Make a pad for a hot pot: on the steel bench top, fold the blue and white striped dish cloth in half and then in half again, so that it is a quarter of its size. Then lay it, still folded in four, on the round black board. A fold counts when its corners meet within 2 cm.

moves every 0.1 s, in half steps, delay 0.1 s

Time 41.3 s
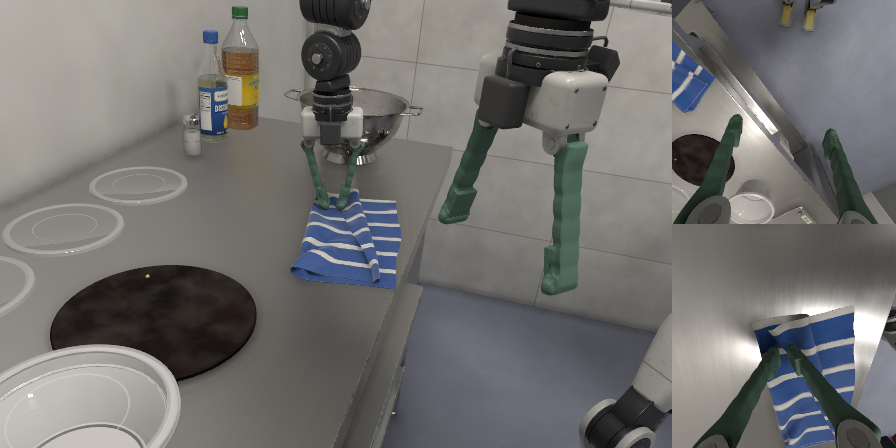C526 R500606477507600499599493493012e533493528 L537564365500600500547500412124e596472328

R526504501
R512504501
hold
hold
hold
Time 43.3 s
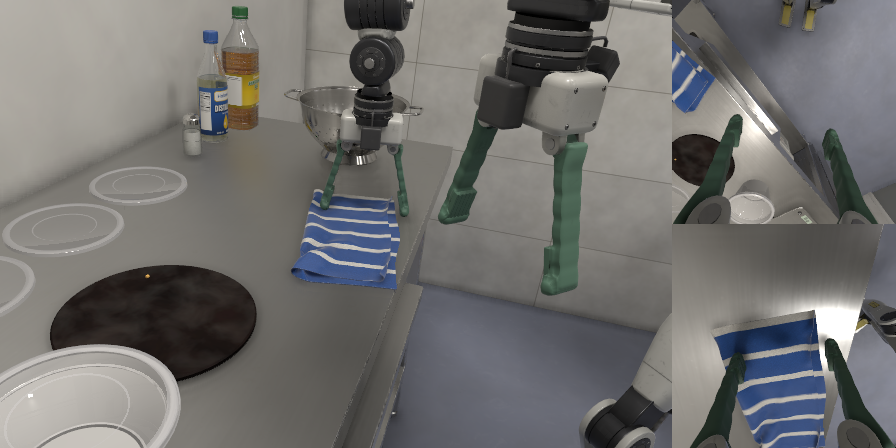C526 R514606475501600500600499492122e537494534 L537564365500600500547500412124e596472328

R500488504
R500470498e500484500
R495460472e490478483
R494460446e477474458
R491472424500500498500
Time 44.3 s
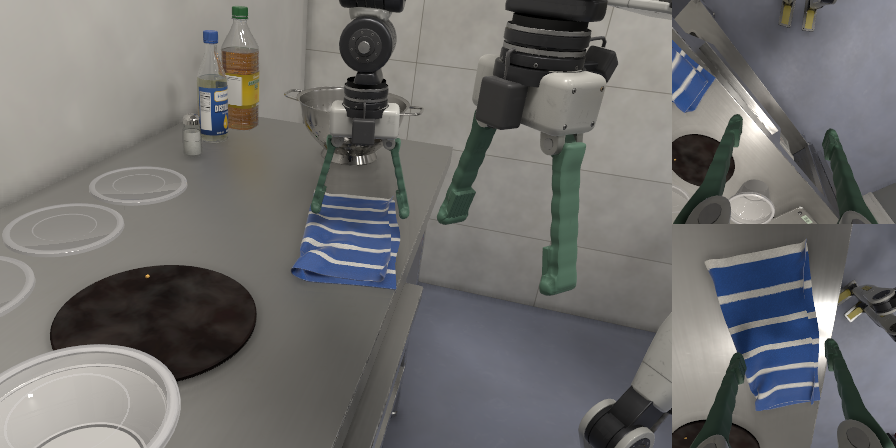C526 R510597450504600500600496492122e527489513 L537564365500600500547500412124e596472328

R488494411498502500500
R489494419
R491496437
R493498457500500500500
R496500478
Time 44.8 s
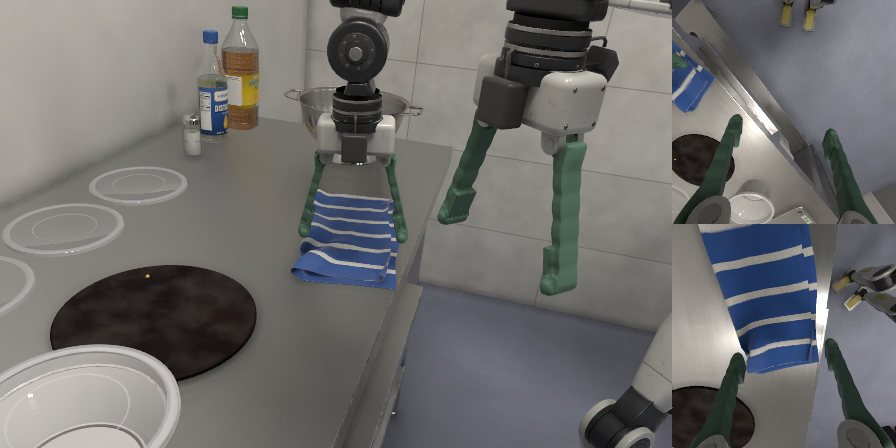C526 R507595428505600499599495491122e523488492 L537564365500600500547500412124e596472328

hold
R500500500
hold
R500500500500500500460
R504506496500500500460
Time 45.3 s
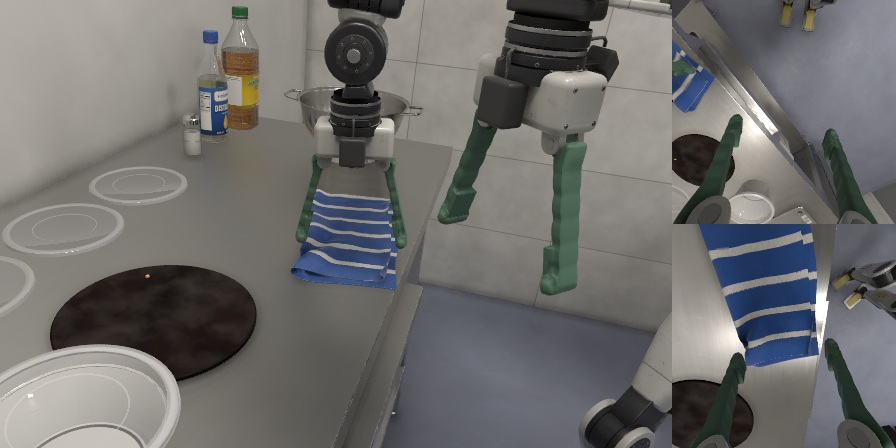C526 R506595425505600500599495491122e523488489 L537564365500600500547500412124e596472328

R509512491500500500460
R511514489500500502460
R509514489500500502460
R509514489500500500460
R507514491500500500460
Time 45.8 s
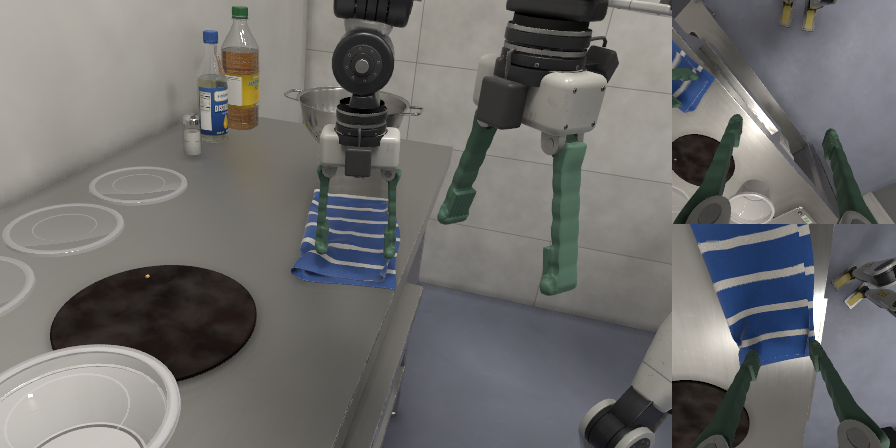C526 R508598423504600500599496491070e522490487 L537564365500600500547500412124e596472328

R504522496
R500532500
R498532502
R500524502
R500514500
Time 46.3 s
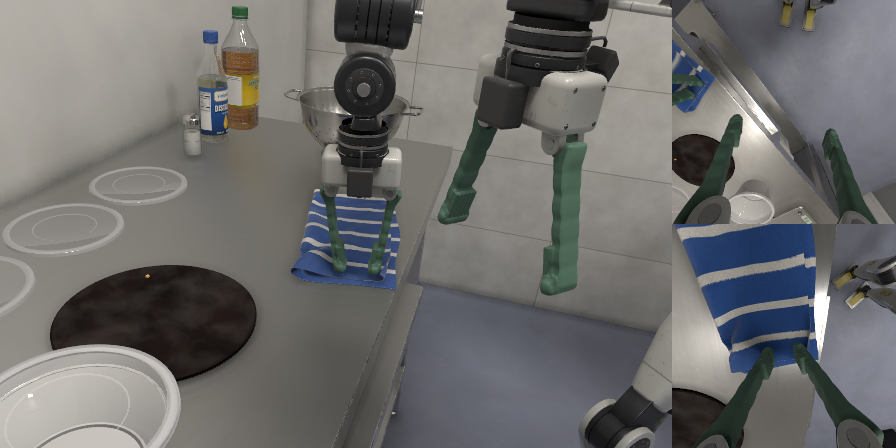C526 R509604422504600500599496491030e522494485 L537564365500600500547500412124e596472328

R500508500
hold
hold
R496508500500500500533
R492508501
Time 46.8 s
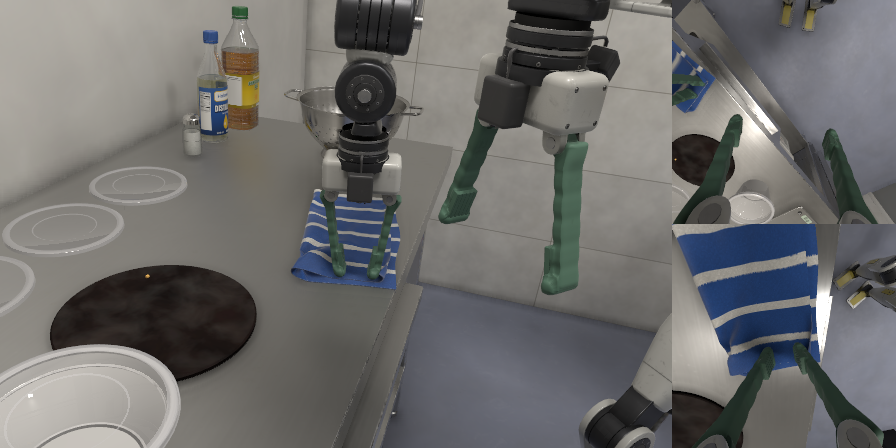C526 R509605422503600500599497491030e522495485 L537564365500600500547500412124e596472328

R492506501500500500500
Re500498496
R498508502500500502500
R500510504501500506500
hold
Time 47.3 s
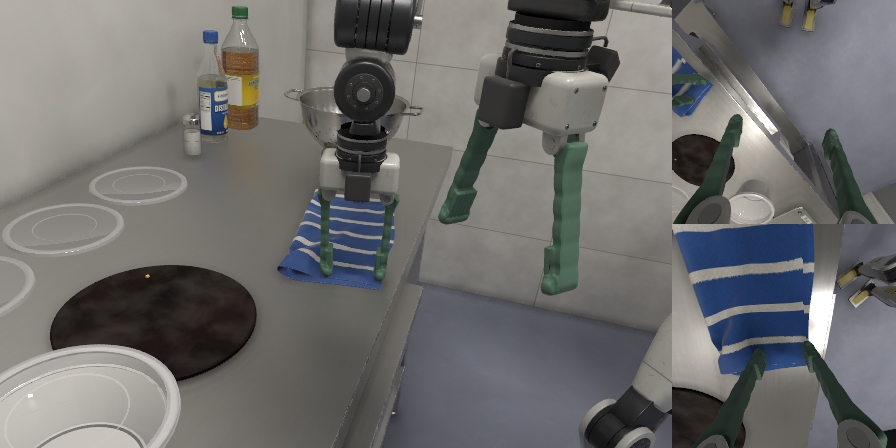C526 R508605422501600499600499491062e522494485 L537564365500600500547500412124e596472328

hold
hold
R500510504
hold
hold
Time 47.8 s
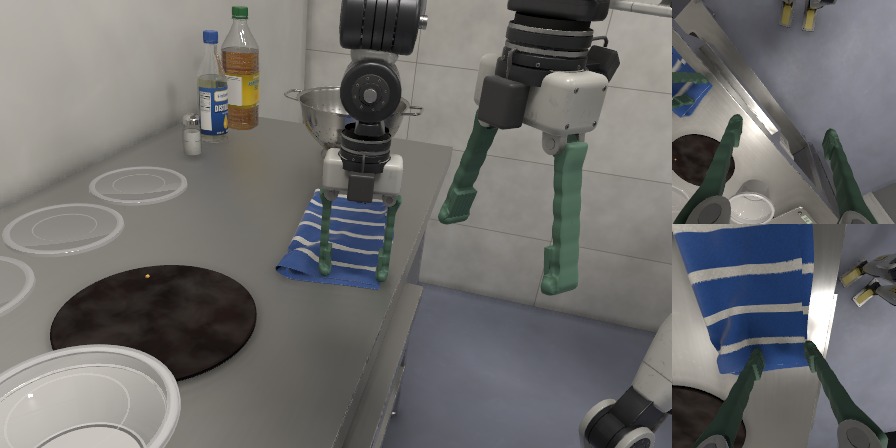C526 R508605422500600499600500491063e522494485 L537564365500600500547500412124e596472328

R500492504
R501472506502496500500
R498448518502480500500
R500438534500462500500e504452538
R499440548500446500500e508448549
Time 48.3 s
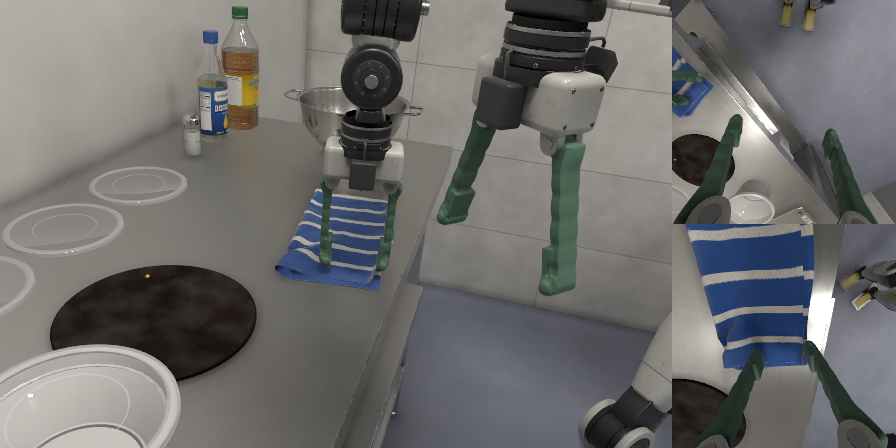C526 R508600424500600500600500497063e522490487 L537564365500600500547500412124e596472328

R500450554500436500500
R500468552502432498500
R500486550502432498500
R499492546500432500500
R501492546500432500500e509482541
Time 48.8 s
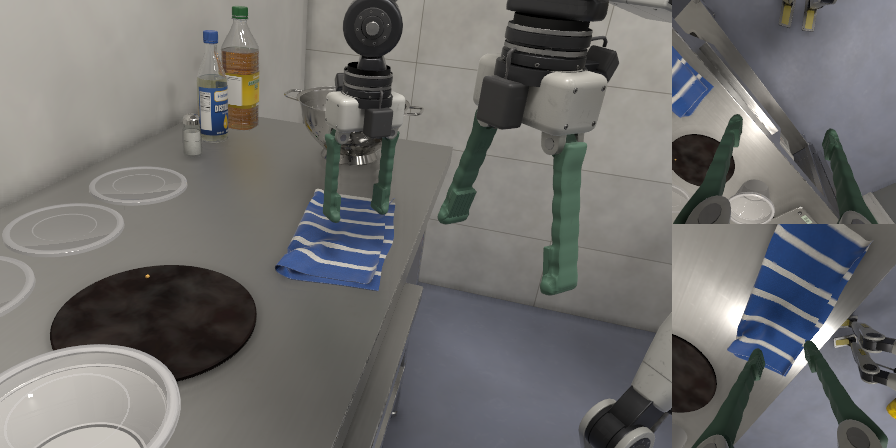C526 R508589437500600500585500552063e525481501 L537564365500600500547500412124e596472328

R501492546500432500500e512478537
R499492546502432500500
R499492544502438500500
R498494538500444500500
R499496530500456500500
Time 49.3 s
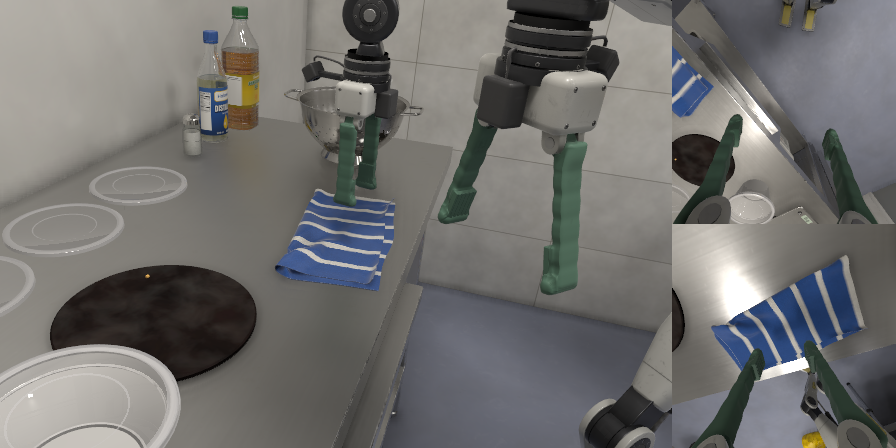C526 R508586449500600500539500592063e528477511 L537564365500600500547500412124e596472328

R500498520500470500500
R501498508500486500500
hold
hold
hold
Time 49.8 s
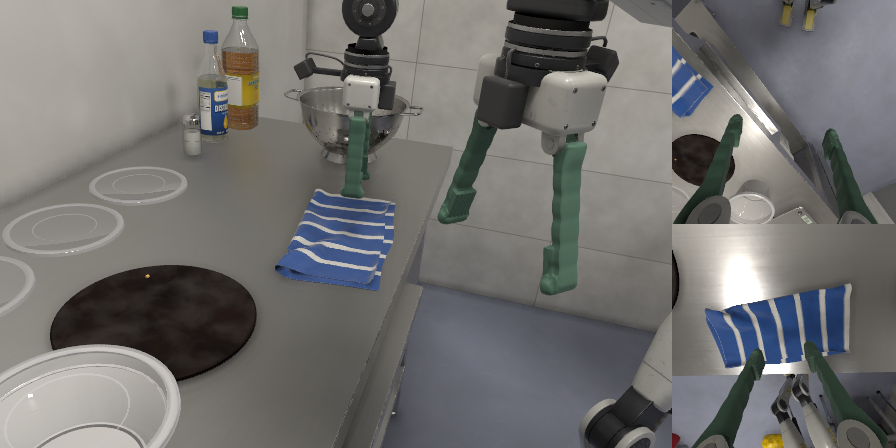C526 R508586454500600499516501599063e530477516 L537564365500600500547500412124e596472328

R500522502500500500473
R500544502
R498562502
R498568500
R500560500
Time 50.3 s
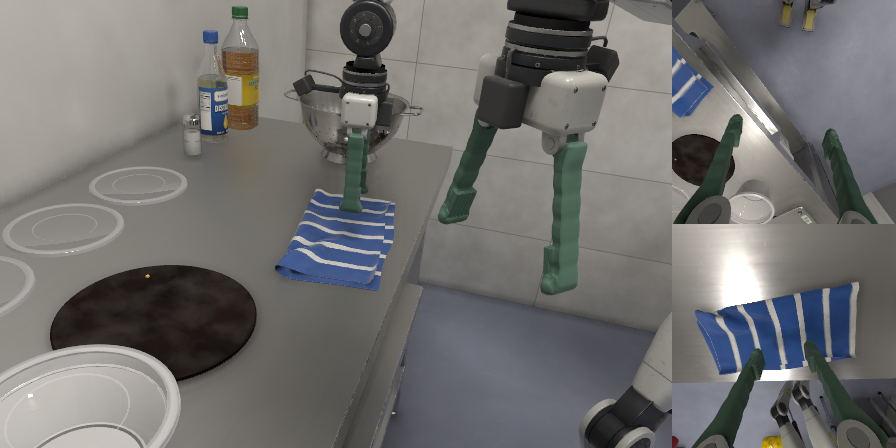C526 R508594454500600500516500599063e528481515 L537564365500600500547500412124e596472328

R502544500e496534498
R500532502e498528502
R500526502
R498514498
hold
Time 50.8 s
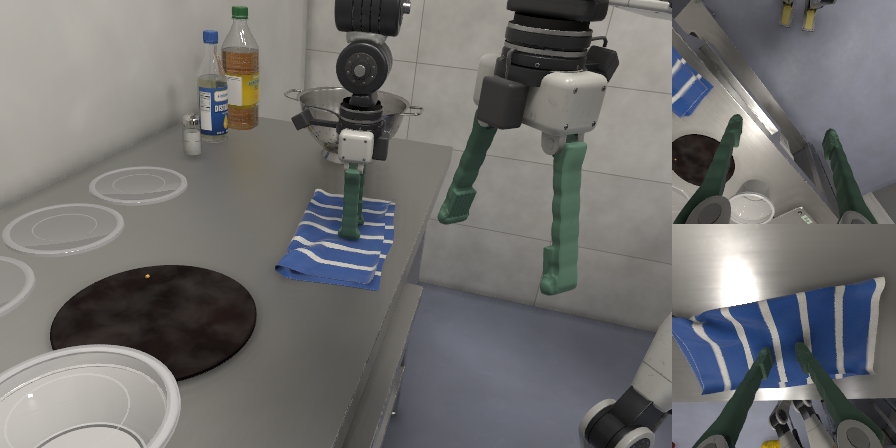C526 R508605454500600500516500599036e527489513 L537564365500600500547500412124e596472328

hold
hold
R500506500500498500490
R502506500500498500490
R500508500500500500490
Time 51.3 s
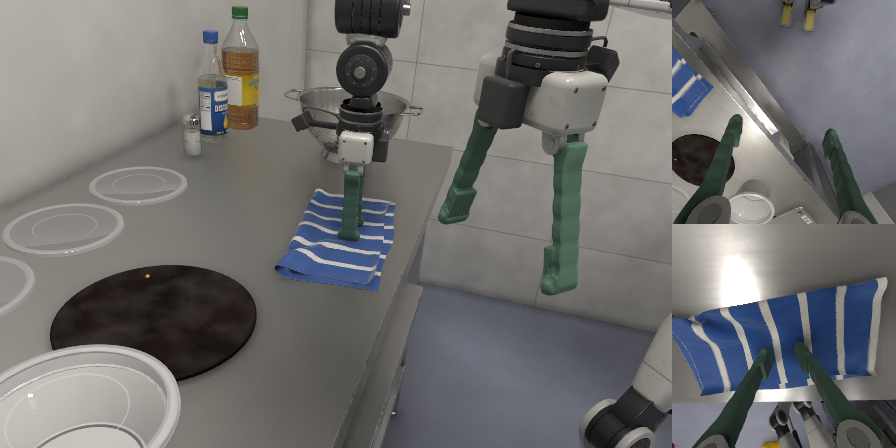C526 R508605454500600500516500599036e527489513 L537564365500600500547500412124e596472328

hold
R500506502500500498490
R502506502500500498490
R500504502500500500491
R500504502500500500492
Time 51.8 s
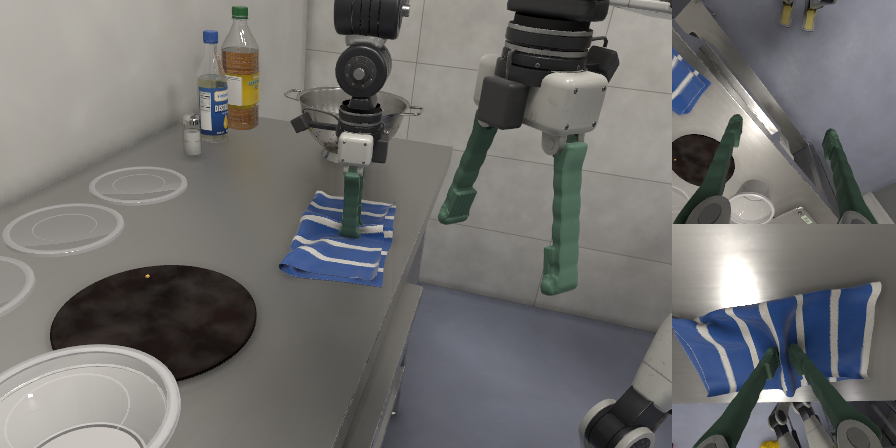C526 R508606454500600500515500599016e527489513 L537564365500600500547500412124e596472328

R500504500500500500495
hold
hold
hold
R502482502
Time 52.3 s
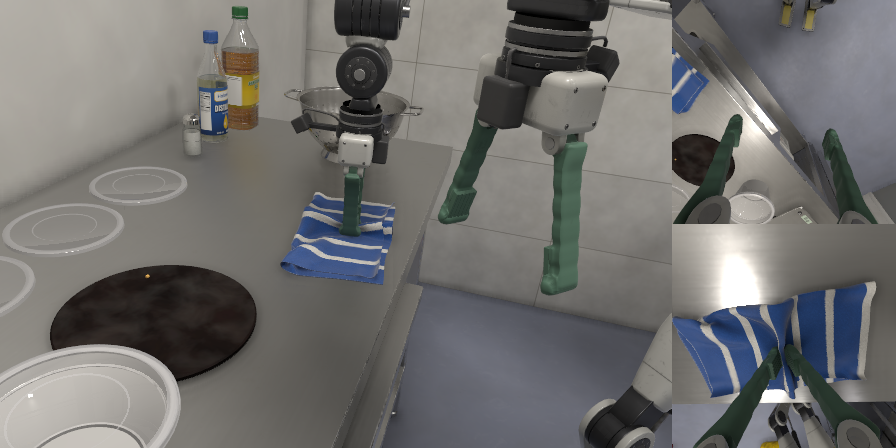C526 R507606454500600500515500599005e527489513 L537564365500600500547500412124e596472328

R502462502500502500490
R502440502500504500500
R505428507500508500500
R510422515502516498500
R515422522502522498500e517462528 Le500500498
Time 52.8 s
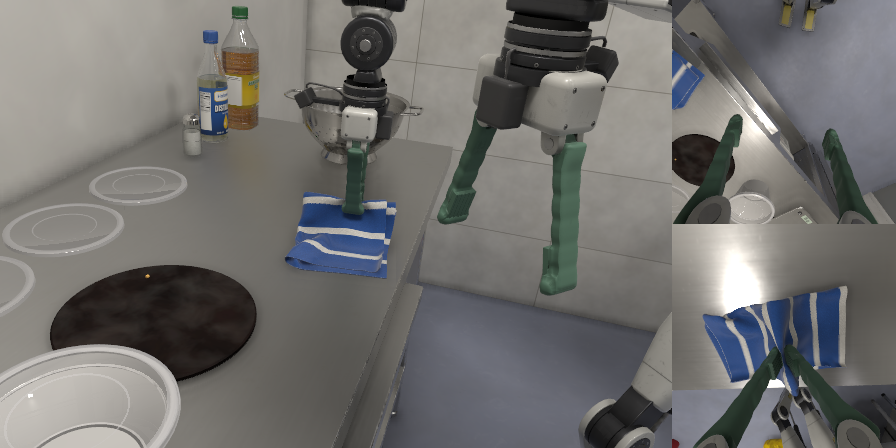C526 R508595455499600499519501598003e529484517 L537564365500600500547500412124e596472328

R517426526502526498500e520462530
R519430528504528498500e519460526
R520438530507528495500e515454510
R522450534511524493500e512458501
R520454530513522492500e509456495
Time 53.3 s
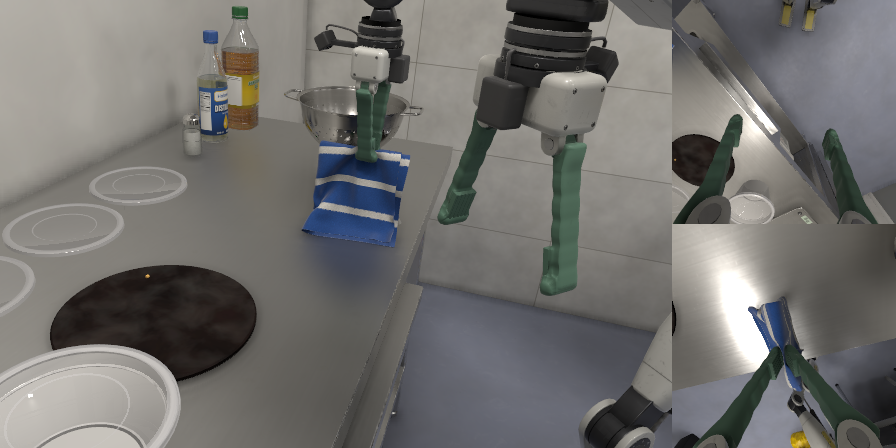C526 R513576462501600502541498591003e534474525 L537564365500600500547500412124e596473328

R522462532515520492500e506458485
R517470524513516492500
R512480517509510495500
R507490509506506497500
hold
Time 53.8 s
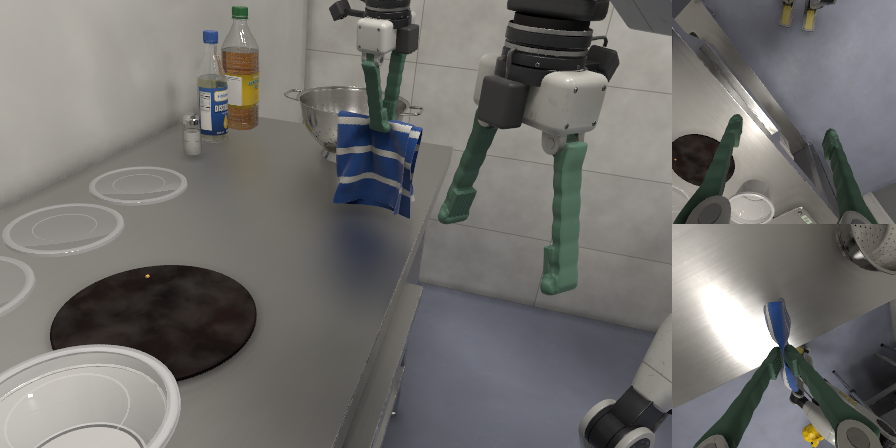C526 R518566469507599511555486583003e536465523 L537564365500600500547500412124e596472328

hold
hold
hold
hold
hold
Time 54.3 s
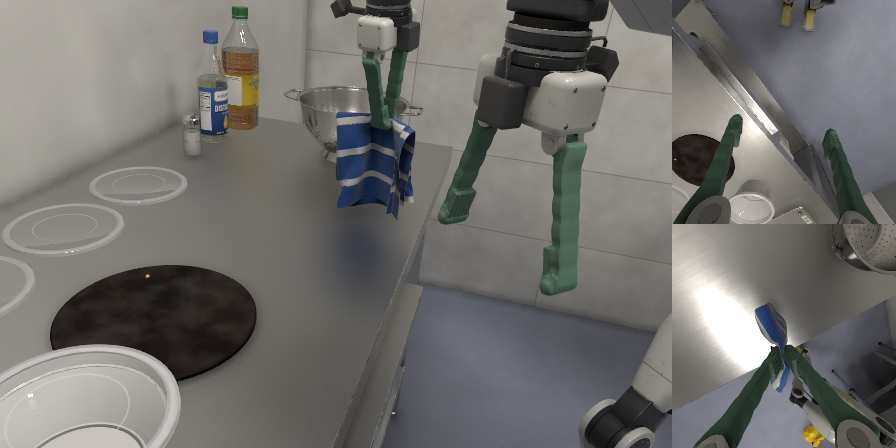C526 R518566469508599512556486582003e536465523 L537564365500600500547500412124e596472328

hold
hold
hold
hold
hold
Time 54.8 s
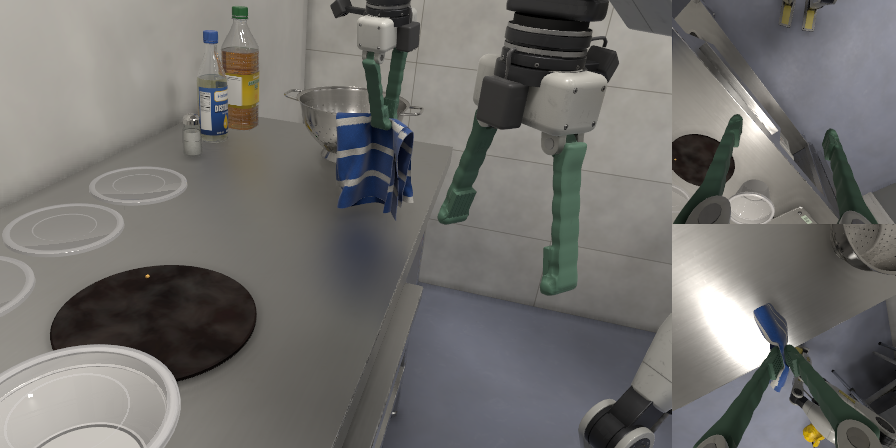C526 R518566469508599512556486582003e536465523 L537564365500600500547500412124e596472328

hold
hold
R490510487504500496500
R481522472507500493500e477490436
R470534453509500495500e471484409
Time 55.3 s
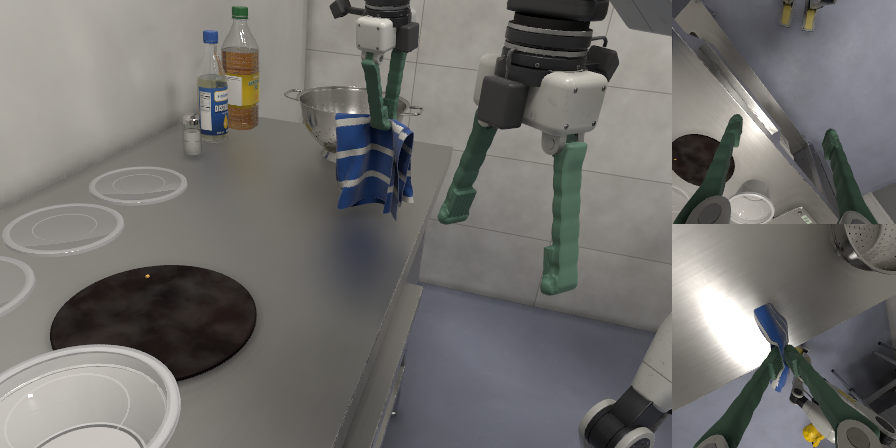C526 R517566468509599513555484582003e535465520 L537564365500600500547500412124e596472328

R459540442506500497500e471500405
R456544435500500500500e475514418
R452542429493500505500
R451542427489500509500
R451544427485500512500e484540470
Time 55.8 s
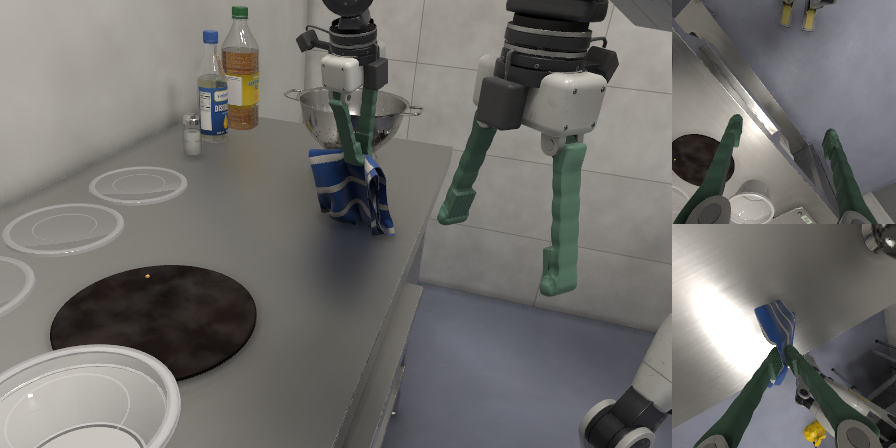C526 R507577453512598516555480581003e528466497 L537564365500600500547500412124e596472328

R454546431485500512500
R457548437485500510500
R459550440485500510500
R462548446487500510500
R468540453491500507500
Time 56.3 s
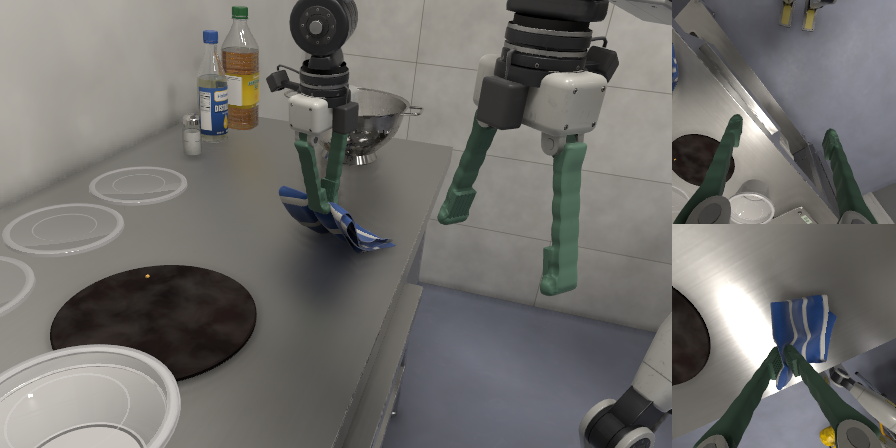C526 R495590435504600505556494583003e524477487 L537564365500600500547500412124e596472328

R473534461494500505500
R476532465496500504500
R476532466
R478528470
R483522474
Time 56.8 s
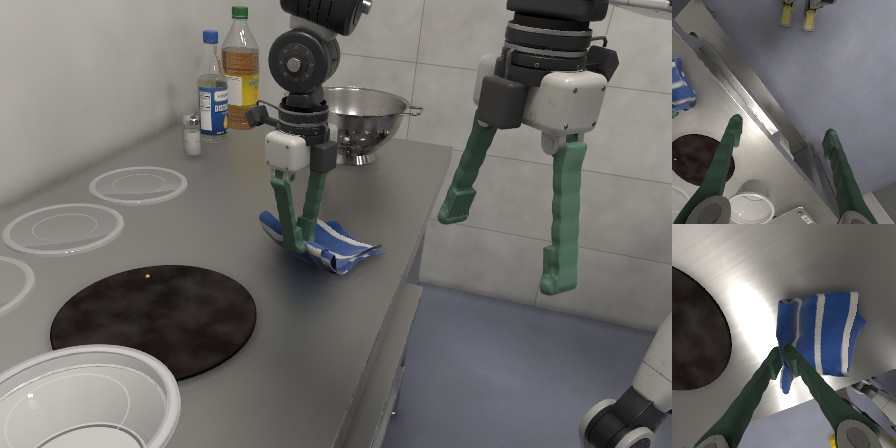C526 R487599424500600500556500583003e523485477 L537564365500600500547500412124e596472328

R490512485
hold
hold
hold
R498498496500500500540
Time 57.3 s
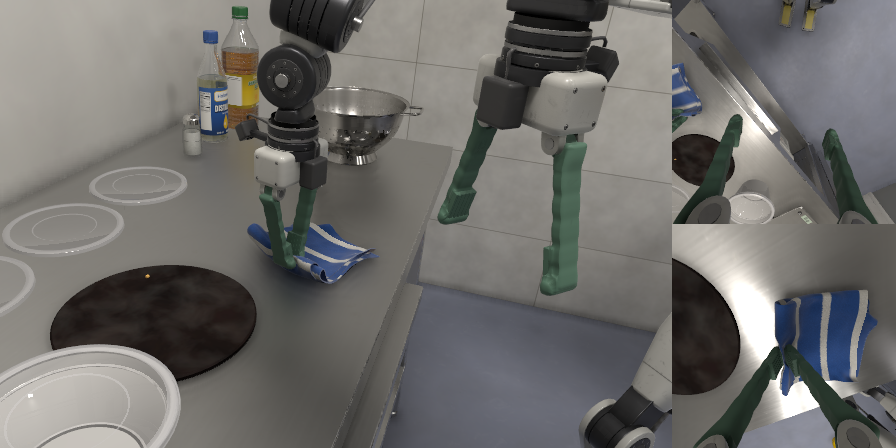C526 R485602421500600500556500583003e523488472 L537564365500600500547500412124e596472328

R493494491500500500540
R488482481500500500540
R483466476500500500535
R484444482506500495500
R487432495511500493500
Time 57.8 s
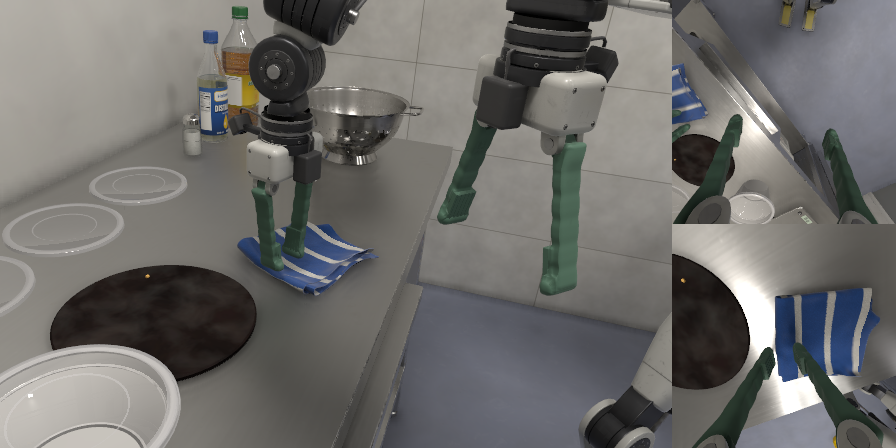C526 R482598417500600500556500583036e524487469 L537564365500600500547500412124e596472328

R489442509517500488500
R492462515521500488500
R495480507513500492500
hold
hold
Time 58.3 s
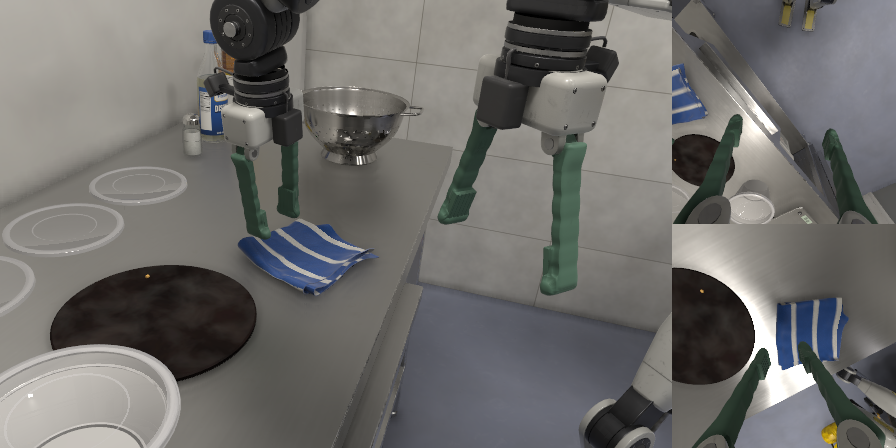C526 R480586418508599512556485582045e528484452 L537564365500600500547500412124e596472328

R500500502
R500502500
R502520496500502500500
R501540494500506500500
R501560492500506500500
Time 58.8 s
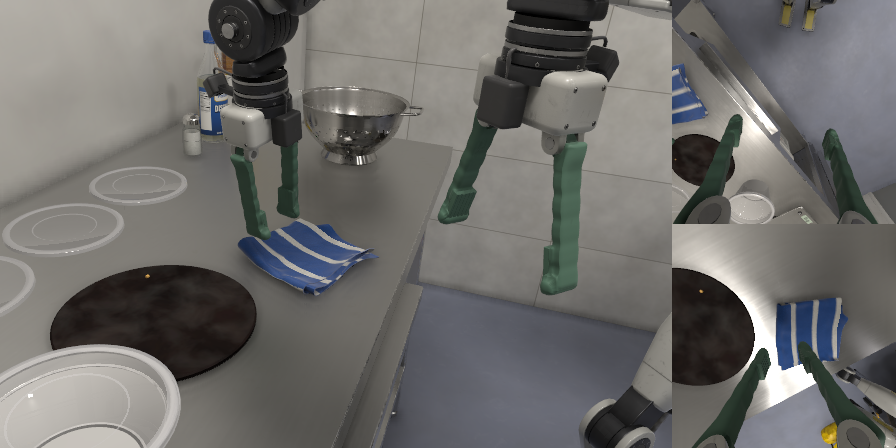C526 R480587418509599512556485581045e528485451 L537564365500600500547500412124e596472328

R501568492500506500500
R501560494
R500546498
R500534500
R500526502
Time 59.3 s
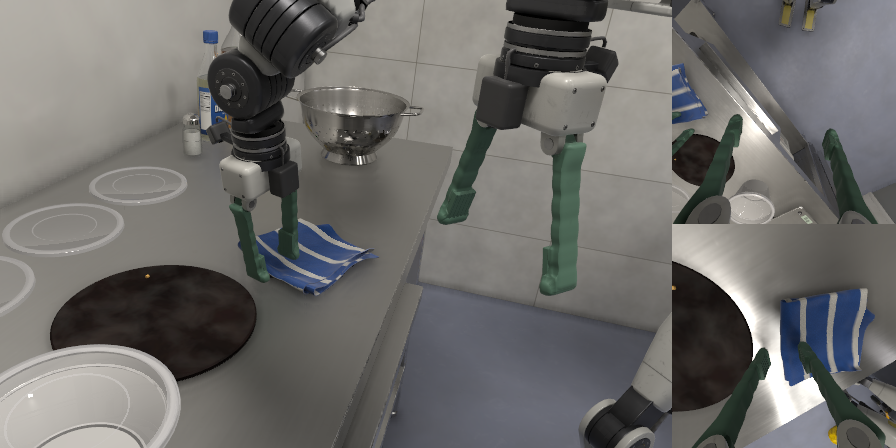C526 R480602417510599512559484579045e530497446 L537564365500600500547500412124e596472328

R498514500
hold
hold
hold
R510514515502500498460
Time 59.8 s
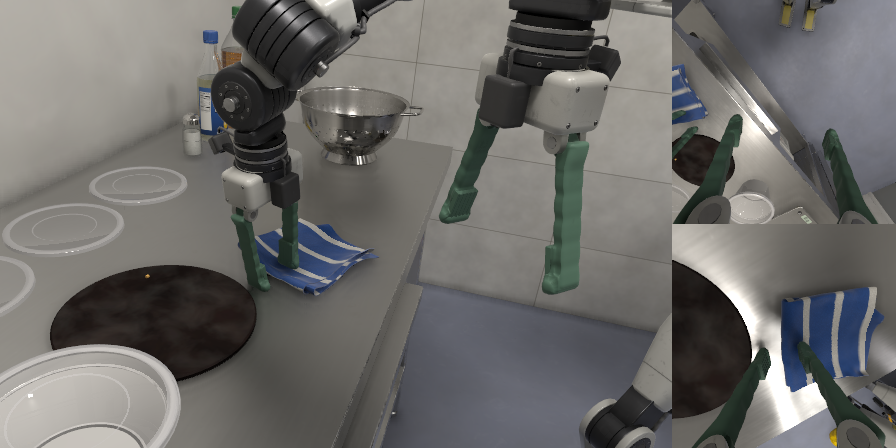C526 R480605417509599512559485579044e530499446 L537564365500600500547500412124e596472328

R519516528502500498460
R520516530502500498460
R517516524504500498460
R512512517506500495471
hold
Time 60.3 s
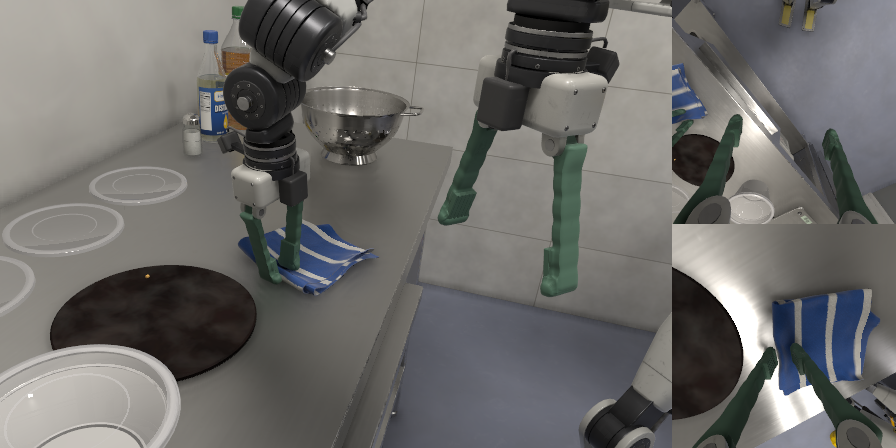C526 R482606420508599511559487579015e526496454 L537564365500600500547500412124e596472328

R502506502502500498500
hold
hold
hold
hold
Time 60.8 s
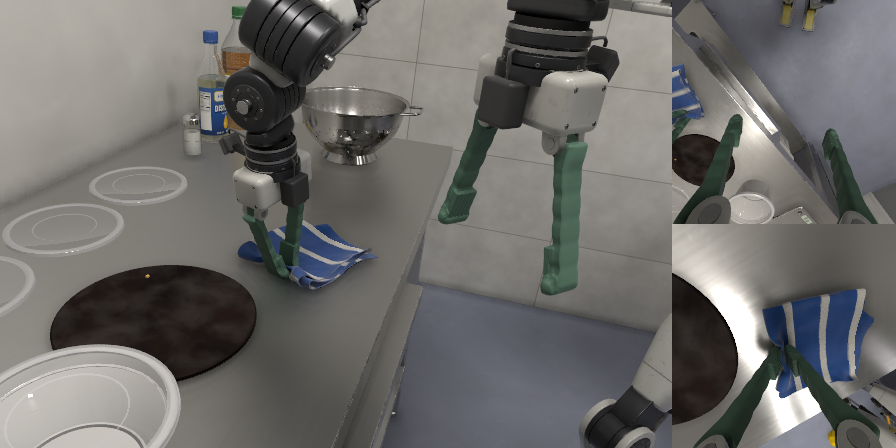C526 R483606421509599512559484579003e527497453 L537564365500600500547500412124e596472328

R491490489494500505500
R481474478487500510500
R470458469481502514500
R466454468478506517500
R469462471476512519500
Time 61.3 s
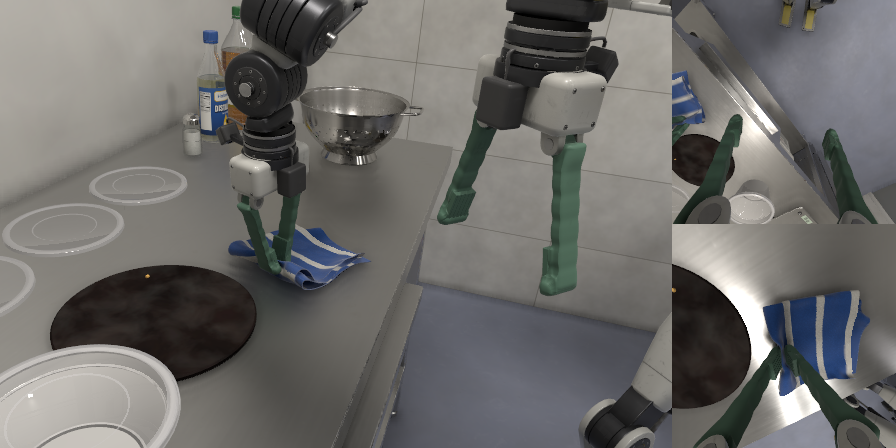C526 R480601417503600505560494579003e525492459 L537564365500600500547500412124e596472328

R473476477474516519500
R473486479476516521500
R469490475476516521500e492498555
R460494466476516521500
R453498459476514523500
